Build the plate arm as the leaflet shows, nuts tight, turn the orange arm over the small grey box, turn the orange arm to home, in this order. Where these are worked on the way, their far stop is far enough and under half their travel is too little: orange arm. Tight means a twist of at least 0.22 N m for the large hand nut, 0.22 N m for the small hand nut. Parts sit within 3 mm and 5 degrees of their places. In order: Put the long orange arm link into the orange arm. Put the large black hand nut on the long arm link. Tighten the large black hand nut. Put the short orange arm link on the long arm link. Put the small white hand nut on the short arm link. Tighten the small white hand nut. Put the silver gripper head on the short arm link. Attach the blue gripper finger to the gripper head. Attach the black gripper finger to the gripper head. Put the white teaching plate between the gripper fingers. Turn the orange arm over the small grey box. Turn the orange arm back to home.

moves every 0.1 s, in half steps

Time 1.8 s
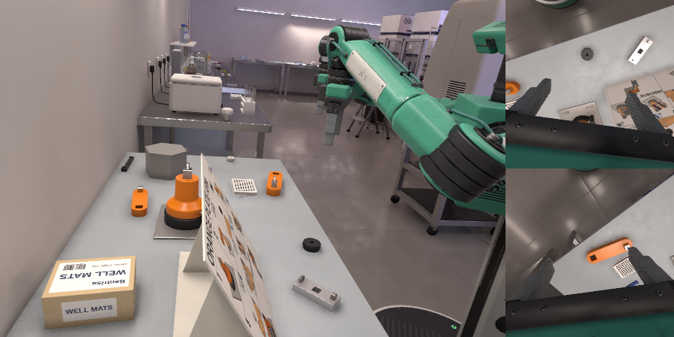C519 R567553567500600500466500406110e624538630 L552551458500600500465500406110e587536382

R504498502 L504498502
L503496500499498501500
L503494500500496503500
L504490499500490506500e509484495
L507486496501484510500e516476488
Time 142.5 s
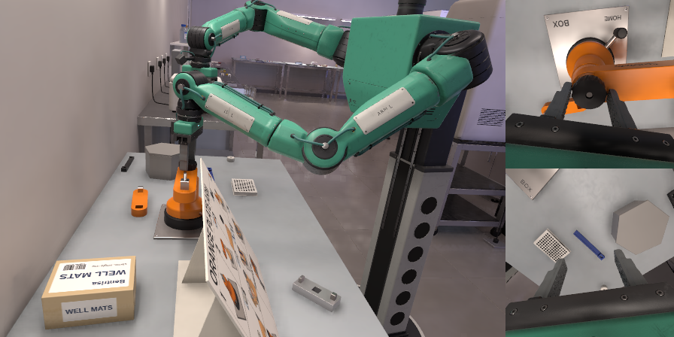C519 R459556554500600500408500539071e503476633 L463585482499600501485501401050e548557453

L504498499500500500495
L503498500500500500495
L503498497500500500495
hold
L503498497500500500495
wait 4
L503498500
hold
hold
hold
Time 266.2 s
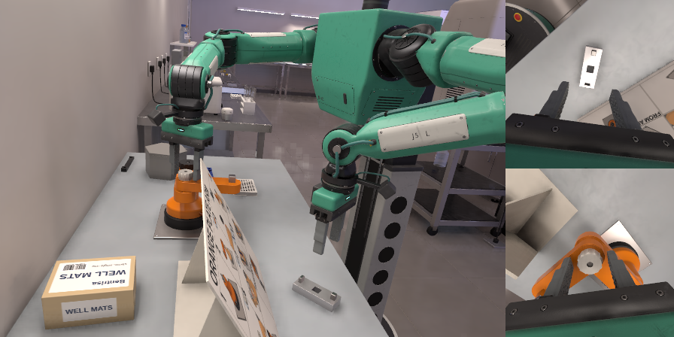C519 R467578447500600501407500536051e476508539 L547596411500600501437501423061e622503371

R503496503500436500500
R503496503500436500500
R500498503499436499500
R500498503499436499500
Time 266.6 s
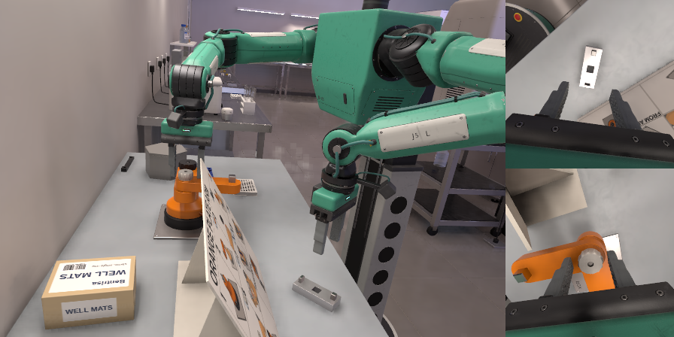C519 R467578447500600501401500490051e476508539 L547596411500600501437501423061e622503371

R501498504500438500500
R503498503500438500500
R503498503500450500500
R501498501500474500500
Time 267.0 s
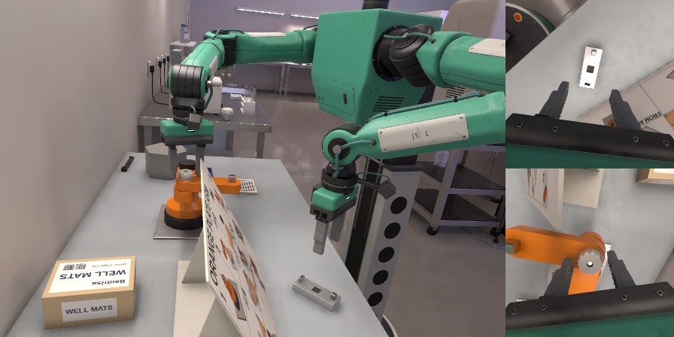C519 R467578447500600501414500450051e476508539 L547596411500600501437501423061e622503371

hold
hold
hold
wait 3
R503498503500500500495
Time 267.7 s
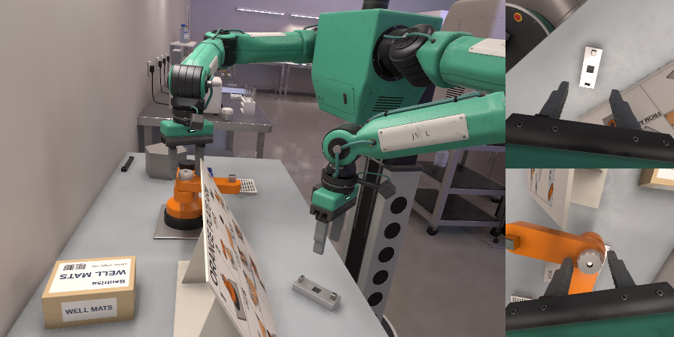C519 R467578447500600501415500447051e476508539 L547596411500600501437501423061e622503371

hold
R503498503499500501495
hold
R501498504500500500495
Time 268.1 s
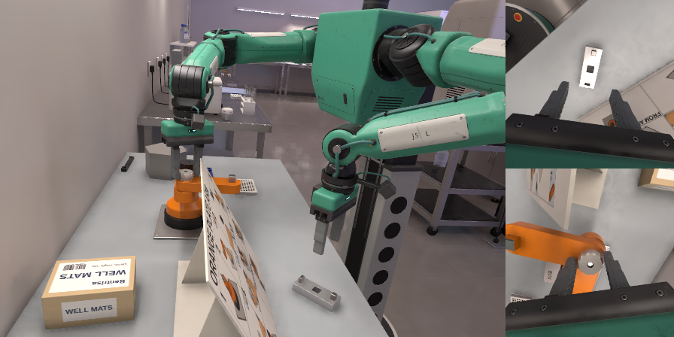C519 R467578447499600500415500447041e476508539 L547596411500600501437501423061e622503371

hold
R501498501500500500495
hold
R500496503500500500495
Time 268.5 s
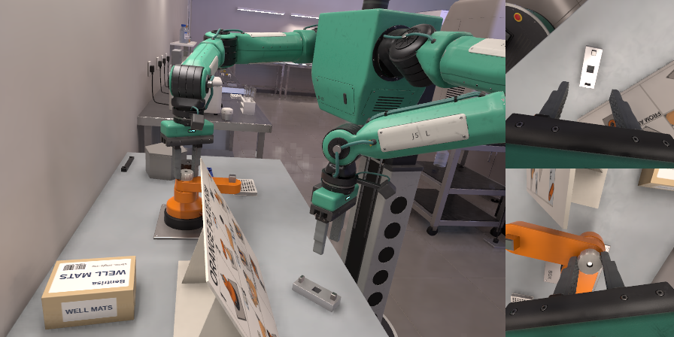C519 R467578447500600501415500447033e476508539 L547596411500600501437501423061e622503371

hold
hold
hold
R503496503
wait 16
R503496503500506500500
R503496503500520500500
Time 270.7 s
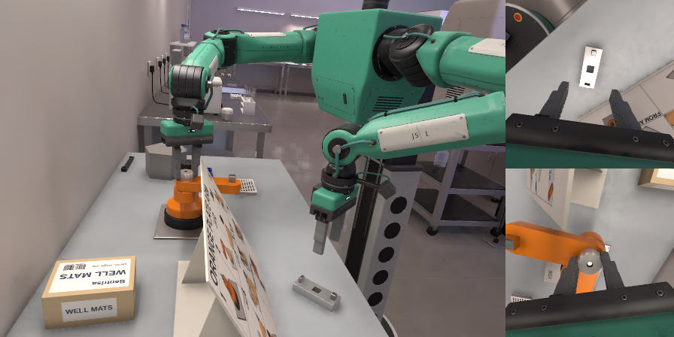C519 R467578447500600501414500448033e476508539 L547596411500600501437501423061e622503371

R503496503500530500500
R503496503500532500500
R503496503500532500500
R503496503500532500500
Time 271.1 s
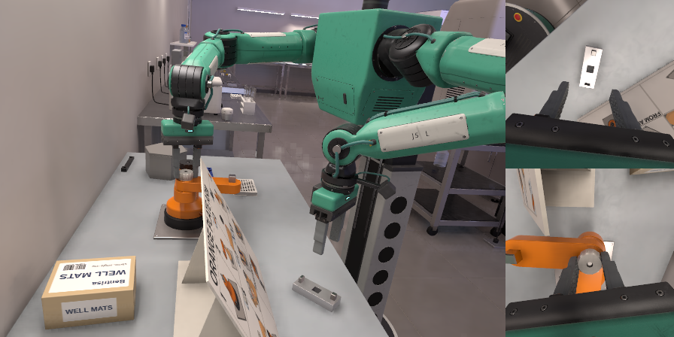C519 R467578447500600501405500468033e476508539 L547596411500600501437501423061e622503371

R503496503500532500500
R503496503500532500500
R503496503500532500500
R503496503499532501500
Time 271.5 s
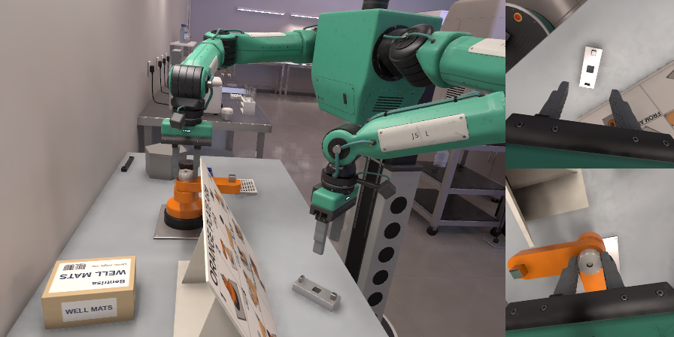C519 R467578447500600501400500491033e476508539 L547596411500600501437501423061e622503371

R503496503499532501500
R500496503500532500500
R500496503500532500500
R501496501500532500500
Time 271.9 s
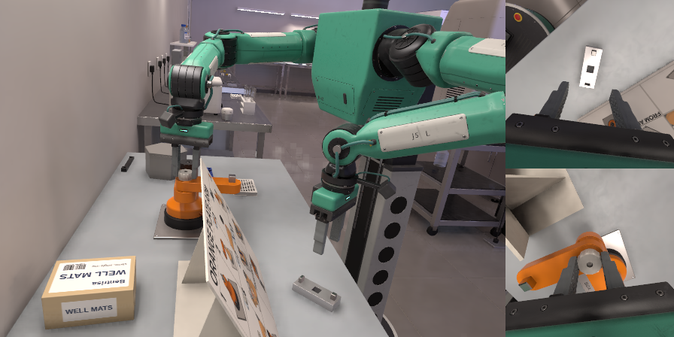C519 R467578447500600501401500514033e476508539 L547596411500600501437501423061e622503371

R503496503500532500500
R503496503500532500500
R503496503500532500500
R503496503499532501500
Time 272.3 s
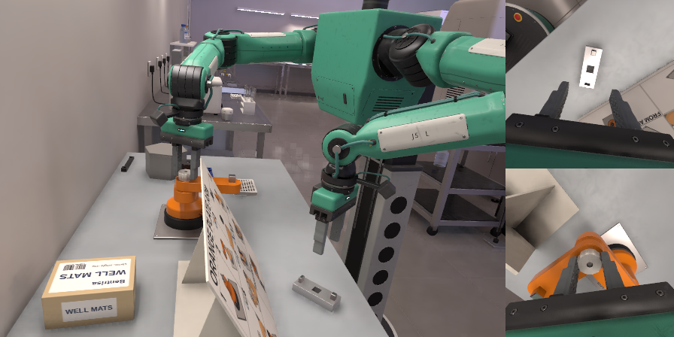C519 R467578447500600501407500537033e476508539 L547596411500600501437501423061e622503371

R503496503500524500500
R503496503500512500500
hold
hold
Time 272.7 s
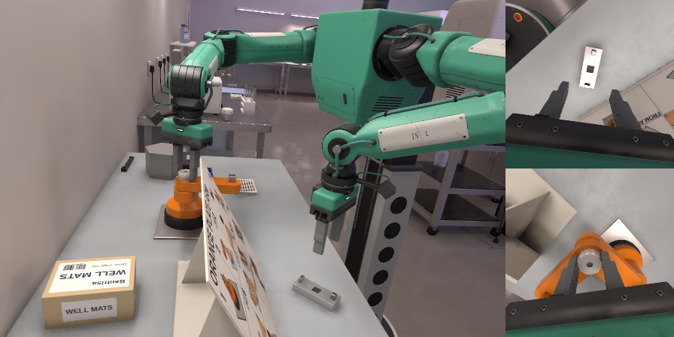C519 R467578447500600501412500547033e476508539 L547596411500600501437501423061e622503371

R503496503500506500500
R503496503500530500500
R501496501500558500500
R501496501499574501500
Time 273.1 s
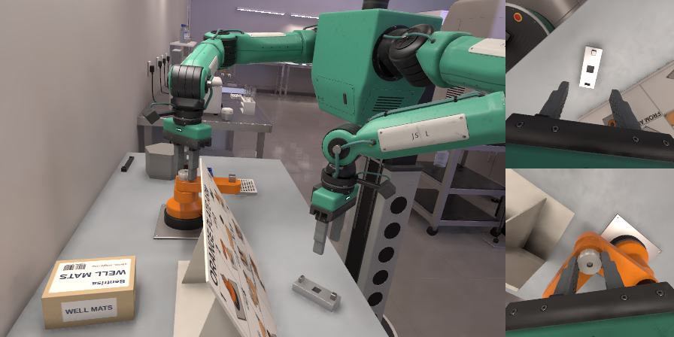C519 R467579448500600501424500564033e476508539 L547596411500600501437501423061e622503371

R503496503499578501500
R503496503500578500500
R503496503500576500500
R503496503500576500500
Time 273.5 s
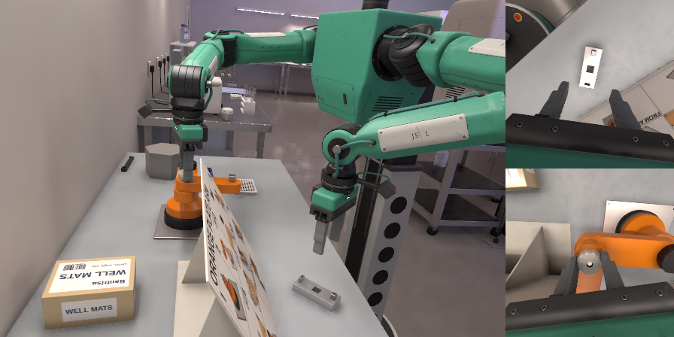C519 R467579448500600500469500595033e476508539 L547596411500600501437501423061e622503371

R503496503500578500500
R503496503500578500500
R503496503500576500500
R503496503500576500500
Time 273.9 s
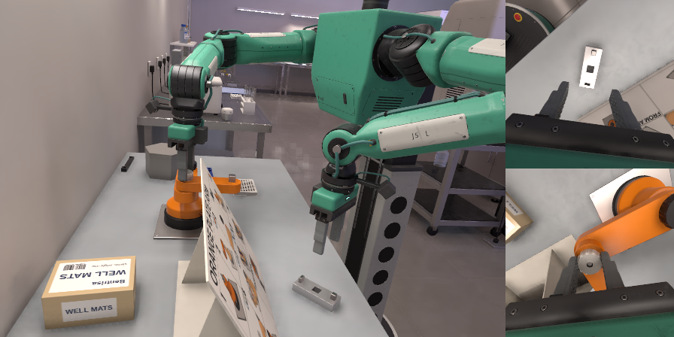C519 R467579448500600500525500597033e476508540 L547596411500600501437501423061e622503371

R503496503500578500500
R503496503500578500500
R503496503500576500500
R503496503500572500500
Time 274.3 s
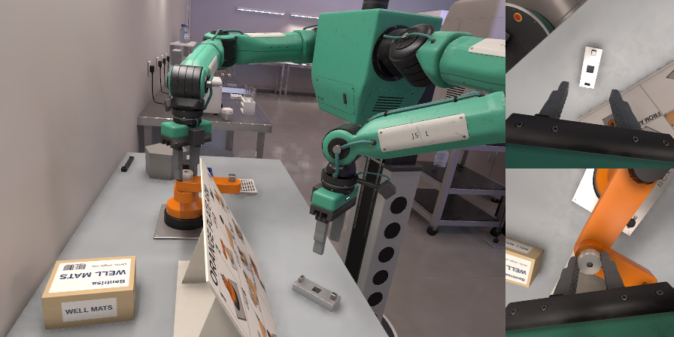C519 R467579448500600500572500569033e476508540 L547596411500600501437501423061e622503371

R503496503500546500500
hold
hold
R501496501500500500500
hold
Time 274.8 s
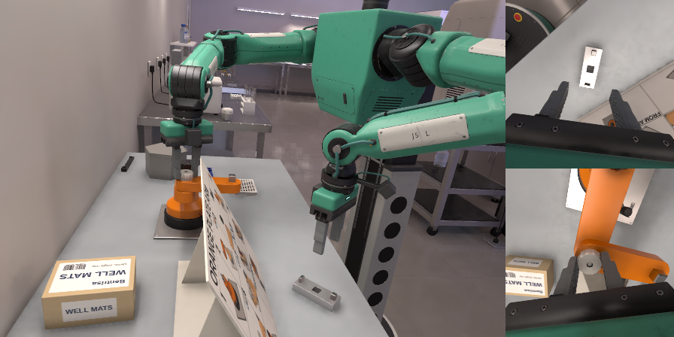C519 R467579448500600500585500553033e476508540 L547596411500600501437501423061e622503371

R503498503500500500518
hold
hold
hold
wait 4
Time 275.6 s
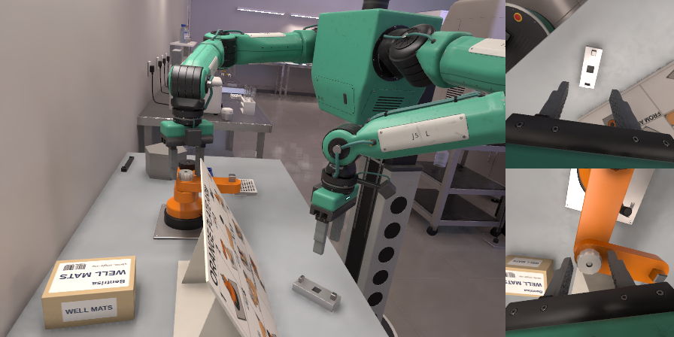C519 R467579448500600500585500553051e476508540 L547596411500600501437501423061e622503371

hold
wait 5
R500498503500486500500
R500498503500462500500
R503498503500444500500
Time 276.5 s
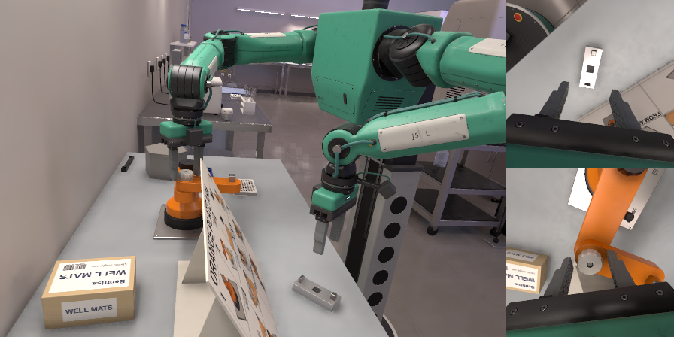C519 R467579448501600500574499567051e476508540 L547596411500600501437501423061e622503371

R503496503500436500500
R503496503500436500500
R500498503500436500500
R500498503500436500500
